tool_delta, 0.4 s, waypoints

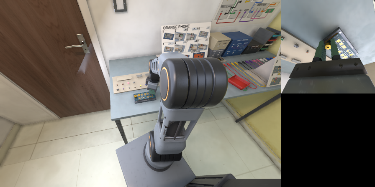R 79 505 438, 0 100 0, -34 0 -94, 17. Base. Head -27 51. Camera 545, 0 77 64, 100 0 0

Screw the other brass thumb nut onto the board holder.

R500500500500500520494 B500500500 E501499
